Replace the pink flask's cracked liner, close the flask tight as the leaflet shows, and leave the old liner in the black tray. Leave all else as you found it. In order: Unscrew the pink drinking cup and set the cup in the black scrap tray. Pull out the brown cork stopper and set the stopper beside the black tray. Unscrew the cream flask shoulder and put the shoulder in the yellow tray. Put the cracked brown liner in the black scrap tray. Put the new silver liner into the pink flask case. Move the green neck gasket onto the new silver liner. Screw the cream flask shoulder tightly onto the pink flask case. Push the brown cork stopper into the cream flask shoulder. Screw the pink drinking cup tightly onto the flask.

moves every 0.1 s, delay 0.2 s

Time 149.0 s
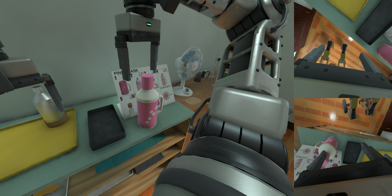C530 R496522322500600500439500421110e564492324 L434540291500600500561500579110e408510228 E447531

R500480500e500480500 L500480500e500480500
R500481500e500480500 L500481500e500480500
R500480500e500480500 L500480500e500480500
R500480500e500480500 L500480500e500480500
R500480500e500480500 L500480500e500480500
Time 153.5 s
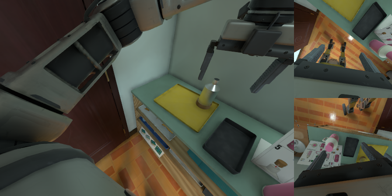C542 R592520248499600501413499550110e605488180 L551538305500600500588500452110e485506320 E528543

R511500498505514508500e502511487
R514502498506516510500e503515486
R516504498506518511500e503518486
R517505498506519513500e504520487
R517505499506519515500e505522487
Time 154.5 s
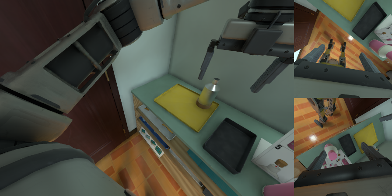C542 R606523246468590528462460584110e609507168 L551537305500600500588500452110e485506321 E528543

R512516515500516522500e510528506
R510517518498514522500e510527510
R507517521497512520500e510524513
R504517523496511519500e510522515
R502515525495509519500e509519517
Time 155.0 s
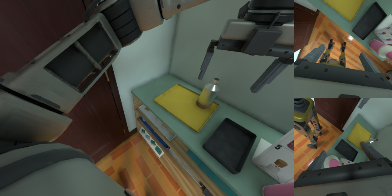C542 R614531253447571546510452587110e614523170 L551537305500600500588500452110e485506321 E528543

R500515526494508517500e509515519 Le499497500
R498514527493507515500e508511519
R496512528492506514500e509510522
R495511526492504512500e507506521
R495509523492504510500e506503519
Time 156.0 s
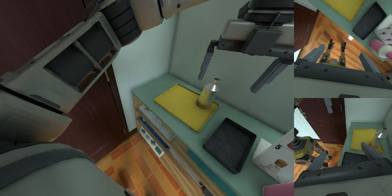C542 R613545280427548548551493585110e622534190 L551537305500600500588500452110e485506320 E528543

R498502505498501501500
R500501502
R500500500
hold
hold
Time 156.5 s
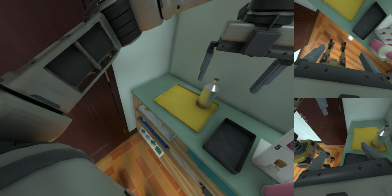C542 R612547284426548547554500584110e623535194 L551538305500600500588500452110e485506321 E528543

hold
B500500498
B502500491
B503500481
B505500471
B507500461
R501500499 L501500499 B508500453
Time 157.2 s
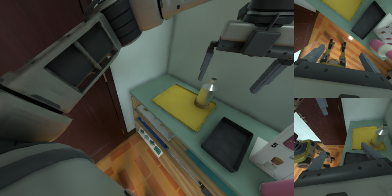C542 R612547284426548547554499584110e623535193 L551538305500600500588500452110e485506320 E528543

B509499445
B511499439
B512499433
B512499428
B513499424
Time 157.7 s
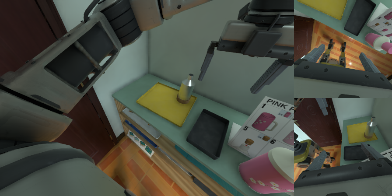C542 R612547284426548547554499584110e623535193 L551538304500600500588500452110e485506321 E528543

B513499422
L501500500 B513499422
R500500499 B513499423
R500500499 B514500424
B513500426
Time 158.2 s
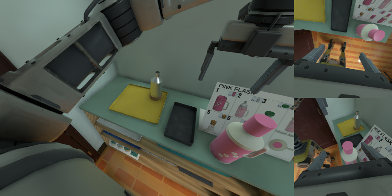C542 R612547284426548547554499584110e622535193 L551538304500600500588500452110e485506320 E528543

B512499431
B511499437
R500500500 B510499443
B508500450
L499500500 B507500459
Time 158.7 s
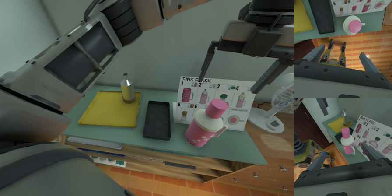C542 R612547283426548547554499584110e622535193 L551538304500600500588500452110e485506320 E528543

B506500468
R499500501 L499500501 B504500477
B502500487
R499500501
L499500500
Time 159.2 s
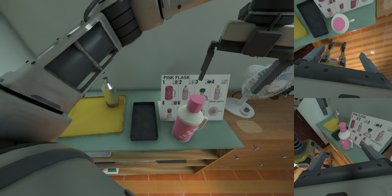C542 R612547284426548547554499584110e622535193 L551538304500600500588500452110e485506320 E528543

hold
hold
hold
R494515508500500500460 L501513508500511500500e496501503
R487531516499500500460 L501526517500523500500e491501505
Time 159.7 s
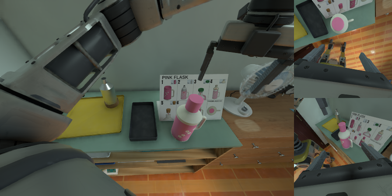C542 R612547284426548547553499584110e623535194 L551538305500600500588500452110e485506321 E528543

R483539521499500500460 L499532523500528500500e490506507
R481540523500501500468 L498533525500530500500e492514509
R480541523 L499533526500531500500
R481541524 L499531526500530500470
R481541525 L499527523500526500500
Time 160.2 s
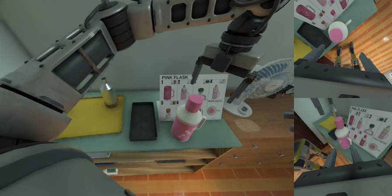C542 R604565294426548547554500584042e623539198 L551553315500600500558500418110e481509324 E528543

R482541525 L499522517500521500500
R482541524 L499513509501512500500
R483543523
R483544522
R483544521
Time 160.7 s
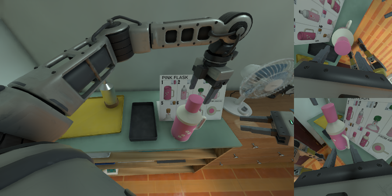C542 R593588307426548547554500584042e621549210 L551565324500600500524500403080e479518327 E528543

R484539520
R486531517
R492517510
hold
R500500500
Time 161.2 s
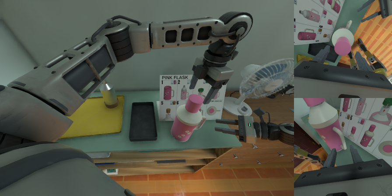C542 R585609318426548547554500584042e615561223 L551564324500600500524500403080e479518327 E528543

hold
R499501501 L500502500
R490507508e497502508 L500512500
R480514515e493506515 L501523500
R475514517e490509516 L500528501
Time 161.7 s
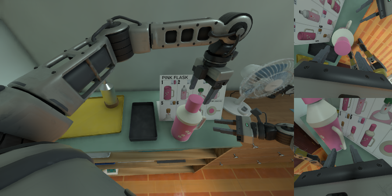C542 R584610319426548548554500584042e615562224 L551565324500600500524501403080e479518327 E528543

R476513516e489509515 L499527500
R481511512e490507513 L499522499
R486509509e493505509 L500516499
R493505505 L500509499
hold
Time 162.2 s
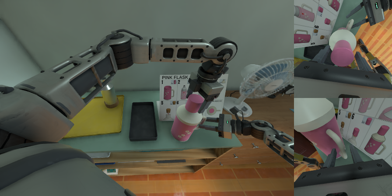C542 R572617327426548547554500584042e610566232 L551579324500600500524500403080e479524328 E528543

hold
R501499500500501500460 L500500500499500500460
R500500501500501501460 L500500500499500500460
R500500500500500501472 L500500500500500500460
L500500499500500500490
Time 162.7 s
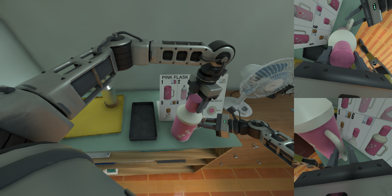C542 R571617328427548548555500584028e609566234 L550580324500600500524500403066e479526328 E528543

L500500499500501500490
R500500500500500500500 L500500499500501500490
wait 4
R500502501 L500500500500478500500
R500503501 L500499500500456500500
L500499502501447500500
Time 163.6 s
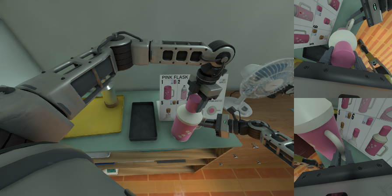C542 R571617328426548548555500584014e609566233 L550580324500600500525500403058e479525328 E528543

L500499502501446500500
L500499502501447500500
L500499502501447500500e499494500
L500499502501447500500e500493500
L500499502501447500500e500495500
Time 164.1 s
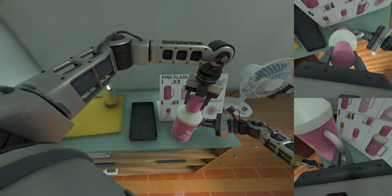C542 R571617328426548548555501584014e608566234 L551580324500600499592500462058e479525328 E528543

L500499502501447500500e500495499
L499499501501448500500e500496500
L500499501500448500500e500497500
L500499502500447500500
L500499501500447501500
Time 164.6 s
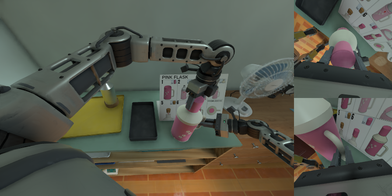C542 R571617328426548548555501584014e608567234 L550580324500600500582500557058e478523328 E528543

L500499501500447501500
L500499500500447500500
L500499500500448500500
L500499500500448500500
L500499500500447500500
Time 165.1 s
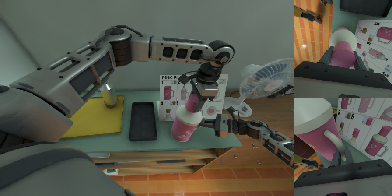C542 R571618328426548548555501584014e608567234 L550580324500600500495500600058e478521328 E528543

L500499500500447500500
L501499500500448500500
L501500501500448499500e500493499
L501500501500447499500
L500500501500447499500
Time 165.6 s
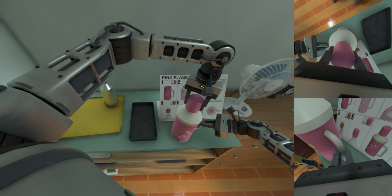C542 R571618328426547548555500584014e608567234 L550580324499600500419499558058e479520327 E528543

L500500501500447499500
L500500501500447499500
L500500501500447499500
L500500501500448499500
L500499501501451499500
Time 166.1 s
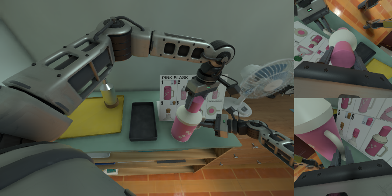C542 R571618328426548548555500584014e608567234 L550580324499600500407499462058e479517327 E528543

L500500501501469499500
hold
hold
hold
L500500502500500499514
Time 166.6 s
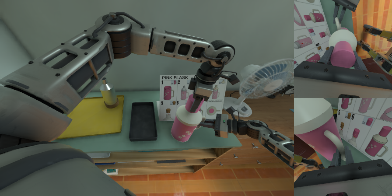C542 R571618328426548548555500584014e608567234 L550580324499600500460499408058e479515326 E528543

hold
hold
hold
L501500500501512500500
L501500500500533500500
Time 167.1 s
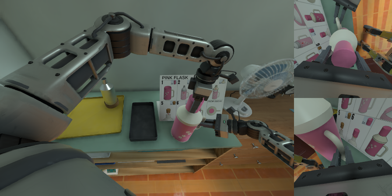C542 R571618328426547548555500584014e608567234 L550579324500600500460500408072e479515326 E528543

L501501499500547500500
L500501500500551500500
L500500500500551500500
L500500501500551500500
L500500500500551500500
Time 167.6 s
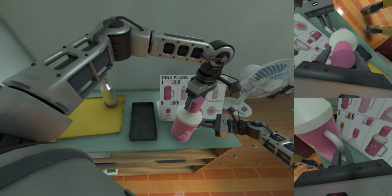C542 R571618328426547548555500584014e608567234 L550579324500600500410500457072e479517327 E528543

L501499500500551500500
L501500500500551500500
L501500500500552500500
L500500500500552500500
L500500501500551500500
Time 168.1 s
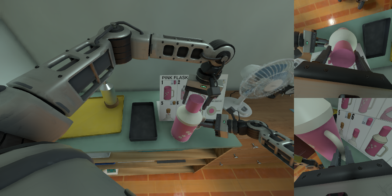C542 R571618328426547548555500584014e608567234 L550579324500600500409500542072e479520327 E528543

L500500501500551500500e499500500
L500501500500551499500
L500501500500551499500
L500500500500551500500
L500500500500551500500
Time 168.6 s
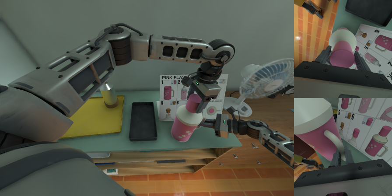C542 R571618328426547548555500584014e608567234 L550579324500600500495500600072e478521328 E528543

L501501500500551500500
L500501500500552500500
L501501500500552500500
L501501501500551500500
L501500500500551500500
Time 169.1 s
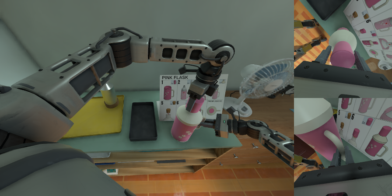C542 R571618328426547548555500584014e608567234 L550579324500600500580500559072e478523328 E528543

L500500500500539500500
L500500500500519500500
hold
hold
L500500500500499500460
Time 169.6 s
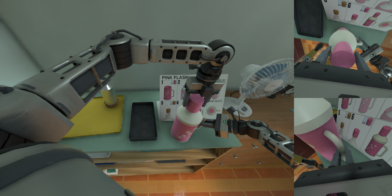C542 R571618328426547548555500584014e608567234 L551579324500600500600500498072e478524328 E528543

L500500500500500500460
L500501501500500500460
L501501501500500500490
L501500501500496500490
L500500500500478500490
